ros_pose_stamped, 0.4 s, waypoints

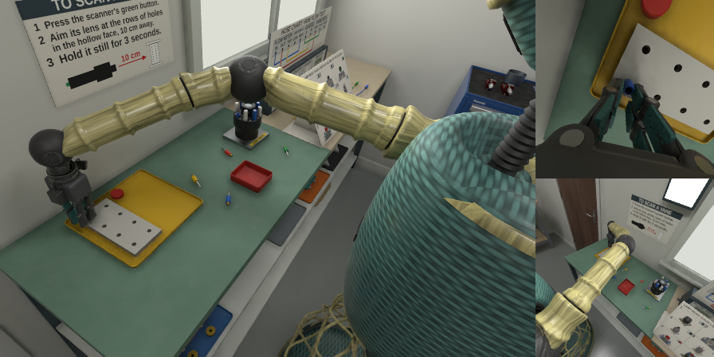R 875 210 46, 0 -1 -100, -98 -17 0, 15. Camera 214 503 743, 30 -69 -66, -87 -48 10
pose: {position: {x: 0.8749, y: 0.2103, z: 0.0460}, orientation: {x: 0.766, y: -0.643, z: 0.002, w: 0.002}}
gripper: {position: 0.0154}

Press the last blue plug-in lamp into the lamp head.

pose: {position: {x: 0.8735, y: 0.2026, z: 0.1292}, orientation: {x: 0.760, y: -0.650, z: 0.003, w: 0.001}}
gripper: {position: 0.0000}
